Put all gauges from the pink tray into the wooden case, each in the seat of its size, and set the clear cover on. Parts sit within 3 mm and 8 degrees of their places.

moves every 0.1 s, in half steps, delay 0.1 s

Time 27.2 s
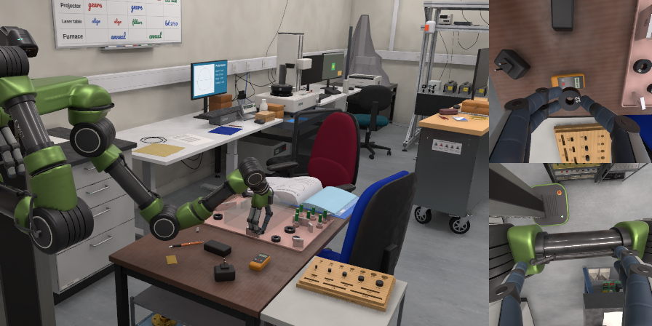C517 R370580495500600500588500452126t500425646i512574647m488574647e413603469 L526676625498600497563504578025t500522645i512480646m488480646e444667614

B561500500
B561501501
B561501501
B560500500
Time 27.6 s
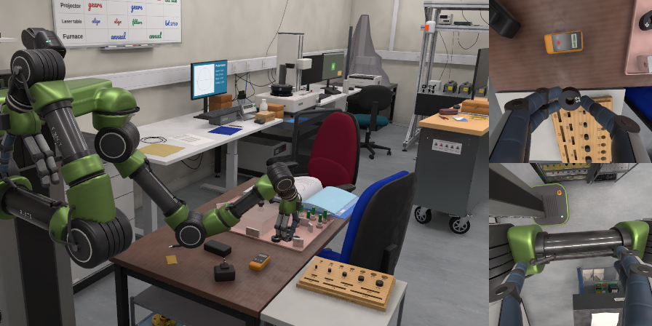C517 R393580482500600500588500452126t500425646i512574647m488574647e437603457 L550676612498600497563504578025t500522645i512480646m488480646e468667601

B559500500
B558500500
B557500500
B555500501
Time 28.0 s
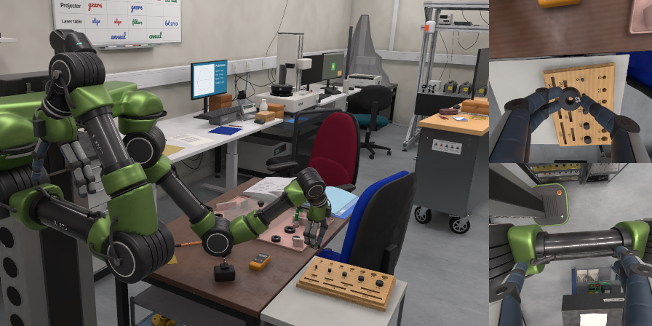C517 R415580470500600500588500452126t500425646i512574647m488574647e459603445 L572676600498600497563504578025t500522645i512480646m488480646e490667589

B553501501
B551501500
B548500500
B546500501
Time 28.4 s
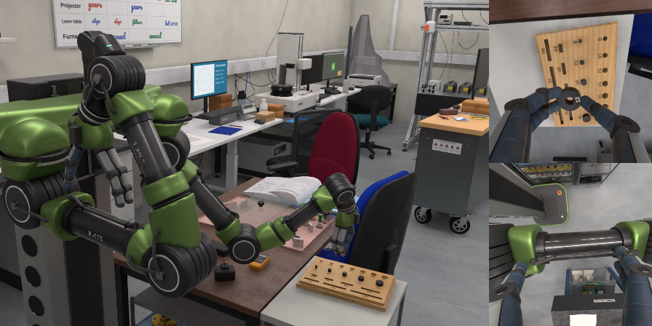C517 R437580459500600500588500452126t500425646i512574647m488574647e479603434 L594676589498600497563504578025t500522645i512480646m488480646e509667579

B543500501
B540500500
B536500500
B533500500
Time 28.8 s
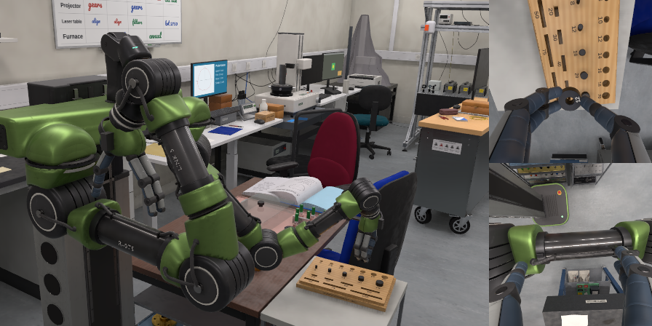C517 R452580450500600500588500452126t500425646i512574647m488574647e494603426 L609676581498600497563504578025t500522645i512480646m488480646e525667570

B529500500
B526500500
B522501500
B518501500
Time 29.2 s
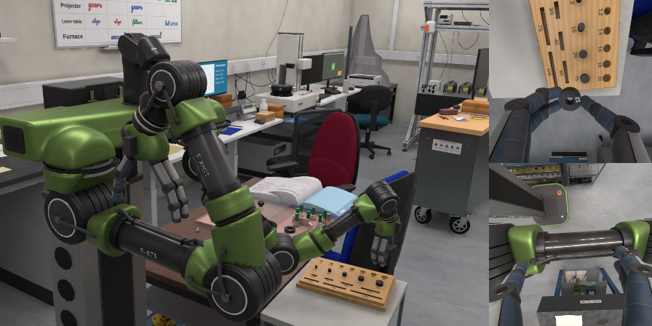C517 R461580446500600500588500452126t500425646i512574647m488574647e505603420 L617676576498600497563504578025t500522645i512480646m488480646e535667565

B514500500
B510500500
B506500500
hold
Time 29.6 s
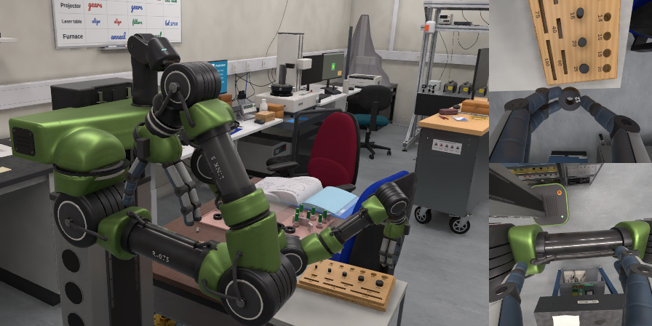C517 R465580444500600500588500452126t500425646i512574647m488574647e509603418 L621676574498600497563504578025t500522645i512480646m488480646e539667563

hold
L482504516500496500500
L469514534501490501500
L445528556501482501500
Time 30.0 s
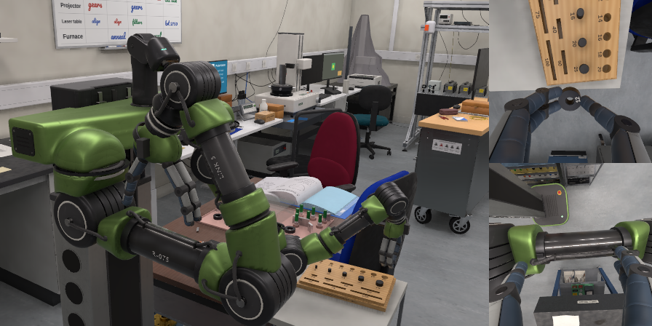C517 R465580444500600500588500452126t500425646i512574647m488574647e509603418 L619677577498600497560504580025t500522645i512480646m488480646e538668563

L429538570501478501500
L411546581503474503500
L400550584503472503500
L391550585504470504500
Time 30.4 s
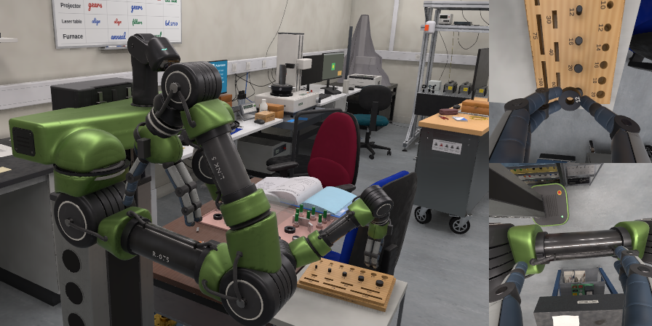C517 R465580444500600500588500452126t500425646i512574647m488574647e509603418 L607683588497600498550503586025t500522645i512480646m488480646e528674567

L385550579504470504500
L387544572504470504500
L390540562503472503500
L408532549503478503500
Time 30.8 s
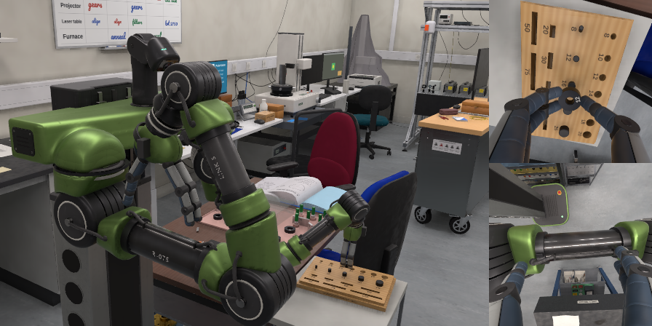C517 R465580444500600500588500452126t500425646i512574647m488574647e509603418 L590691600496600499536503593025t500522645i512480646m488480646e514681570

L430528534501484501500
L457518520501490501500
hold
hold
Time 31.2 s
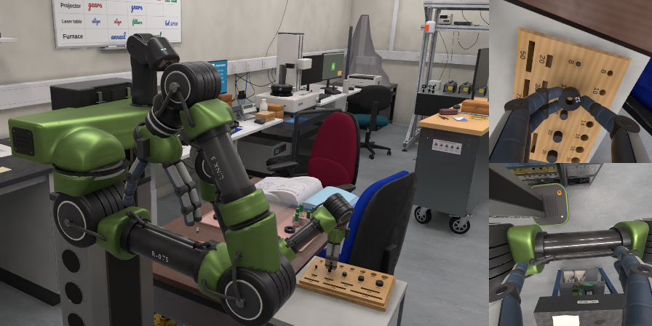C517 R465580444500600500588500452126t500425646i512574647m488574647e509603418 L581695604496600499529502596025t500522645i512480646m488480646e507683569

hold
hold
L499502499
L499508499
L499512499
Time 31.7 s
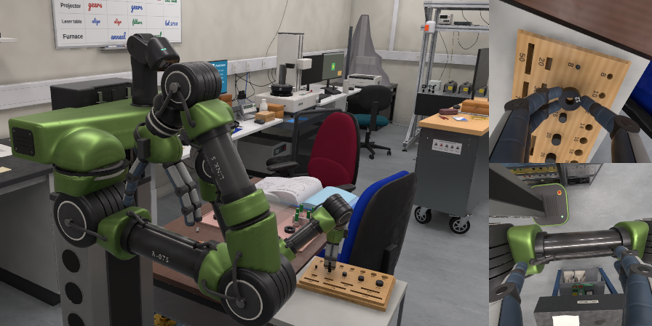C517 R465580444500600500588500452126t500425646i512574647m488574647e509603418 L581696604495600499528502596025t500522645i512480646m488480646e507683569

L499514499
L499514499
L497512500
L497510500
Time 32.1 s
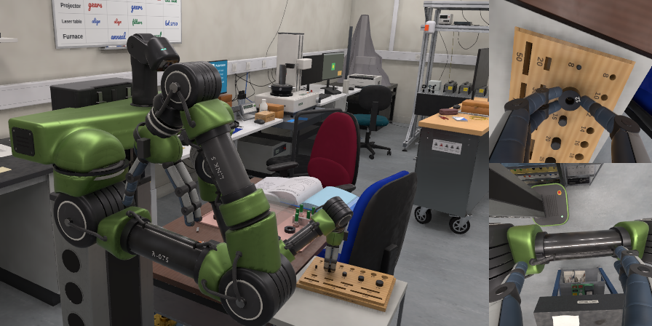C517 R465580444500600500588500452126t500425646i512574647m488574647e509603418 L581698604495600499528502596025t500522645i512480646m488480646e505684569

L497510500
hold
hold
hold
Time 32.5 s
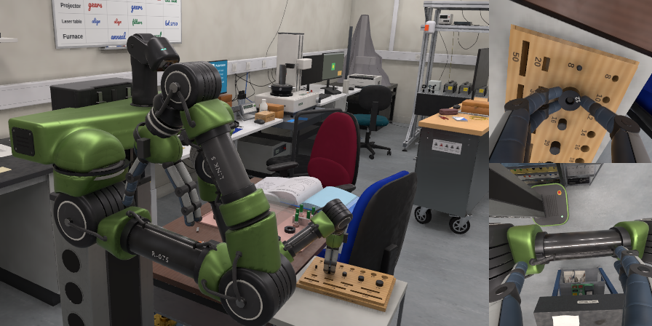C517 R465580444500600500588500452126t500425646i512574647m488574647e509603418 L581699604495600499528502596025t500522645i512480646m488480646e505684569

hold
Lt500492498i500506498m500506498
Lt500499500i500501500m500501500
Lt500501500i500498500m500498500
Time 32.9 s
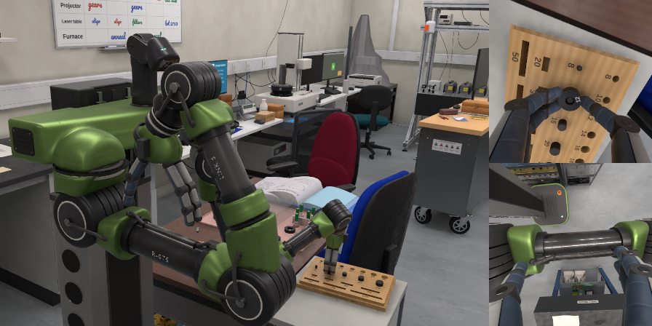C517 R465580444500600500588500452126t500425646i512574647m488574647e509603418 L581699604495600499528502596026t500523645i512479646m488480646e505684569

Lt500503500i500497500m500497500
Lt500504500i500496500m500496500
hold
Lt500503500
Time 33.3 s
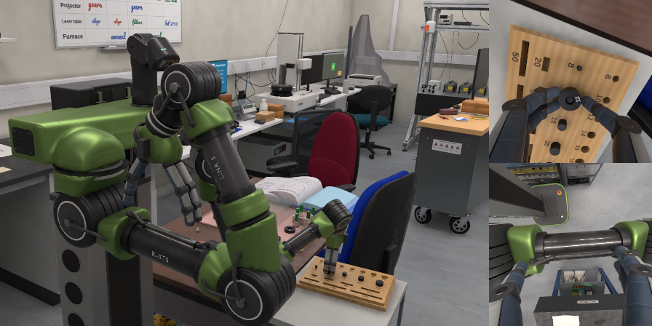C517 R465580444500600500588500452126t500425646i512574647m488574647e509603418 L581699604495600499528502596033t500526645i512476647m488476646e505684569

hold
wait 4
L499488501
L497466506500498500500t500501500
L495444526500492500500t500500499i500499500m500499500
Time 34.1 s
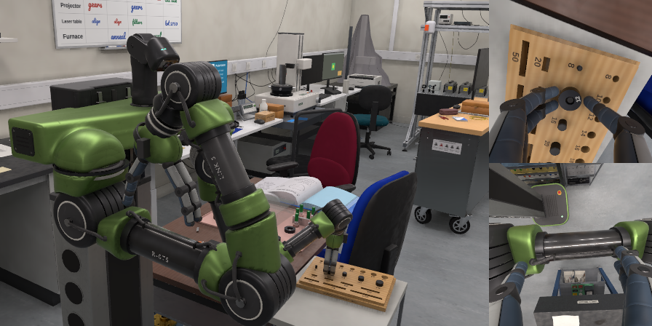C517 R465580444500600500588500452126t500425646i512574647m488574647e509603418 L581699604495600499528502596036t500528645i512474647m488475647e505684569

L489428556500484500500t500499500m500498500
L483430588497476500500i500499500
L477440615497468500500
L475456633496464499500t500496500i500505500m500505500
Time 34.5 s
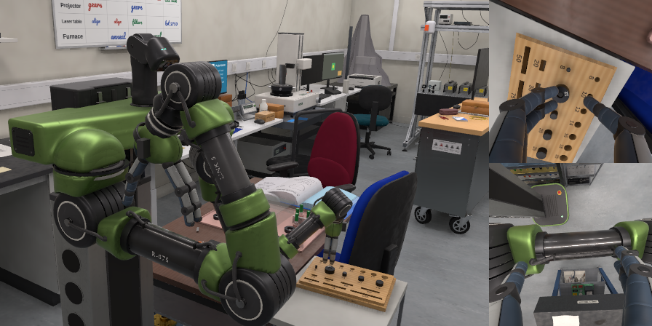C517 R465580444500600500588500452126t500425646i512574647m488574647e509603418 L579689613496600498520503598037t500528645i512474647m488473647e512681575

L473472641496462499500t500495500m500505500
L471484645497460497500m500505500
L471492645499460499500t500496499i500503499m500503499
L470494647499458499500t500499500i500501500m500501500
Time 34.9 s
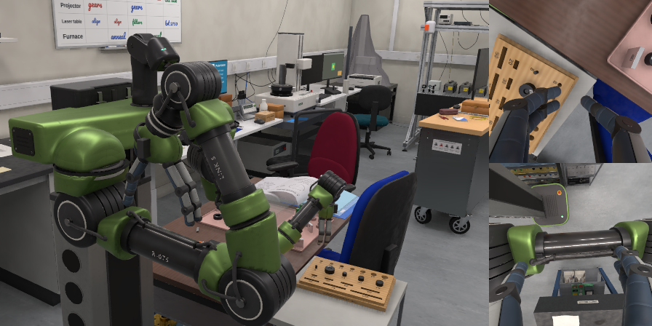C517 R465580444500600500588500452126t500425646i512574647m488574647e509603418 L575685638497600494496506600027t500523645i512479647m488478646e517677586

L470496647499458499500
L471496648500458497500
L470498647498460496500
L470498647498460496500
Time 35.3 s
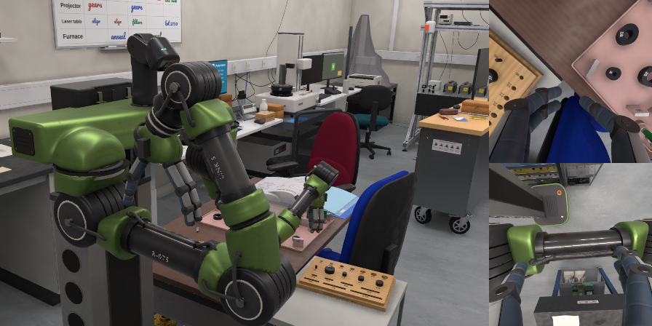C517 R465580444500600500588500452126t500425646i512574647m488574647e509603418 L572684658499600493476507597027t500522645i512479647m488479646e520671598

L470498647498460496500
L470496647500458497500
L470496647500458497500
L471498643500460497500
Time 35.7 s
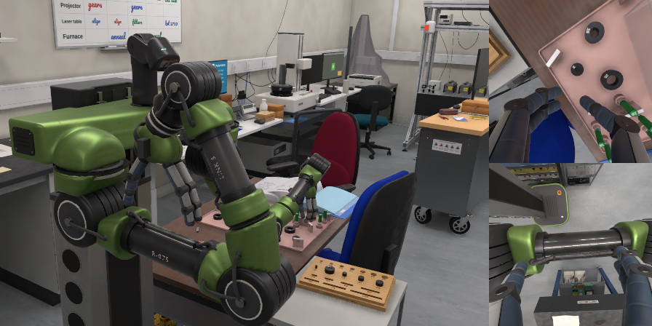C517 R465580444500600500588500452126t500425646i512574647m488574647e509604418 L567684681503600491456509589027t500522645i512479647m488479647e522661613

L472502635500462497500
L477508615501468496500
L482516587501474496500
L488518554
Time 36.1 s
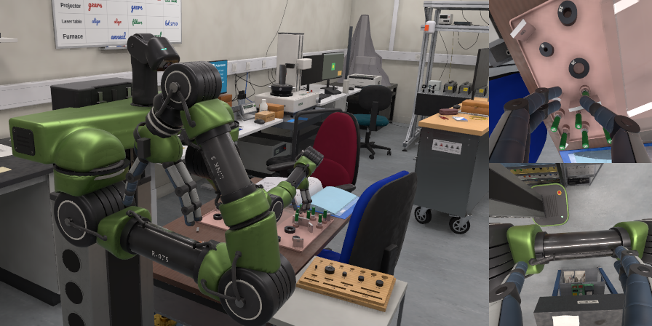C517 R465580444500600500588500452126t500425646i512574647m488574647e509604418 L563685702506599491439511579027t500522645i512479647m488479647e523649626

L492514526
L496506510
hold
hold
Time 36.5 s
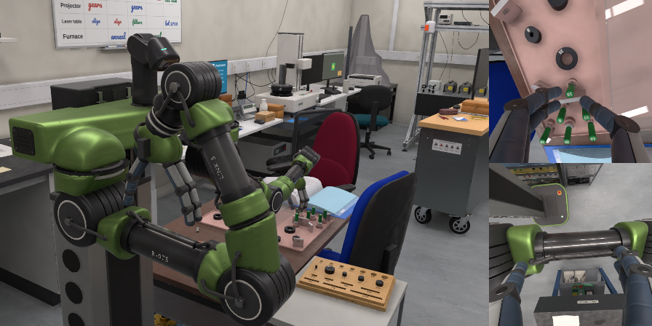C517 R465580444500600500588500452126t500425646i512574647m488574647e508604418 L562688707507599492435511576027t500522645i512479647m488479647e523647628

hold
L499518499501498501500
L500536500
L500546500
L499540499
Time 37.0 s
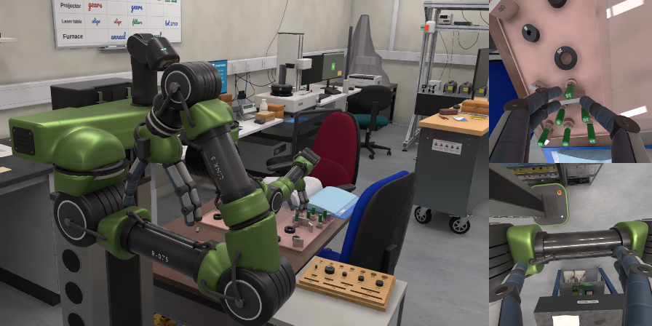C517 R465580444500600500588500452126t500425646i512574647m488574647e509604418 L563691707507599492435510575027t500522645i512479647m488479647e523647627

L499526499
hold
hold
Lt500496500i500504500m500504500
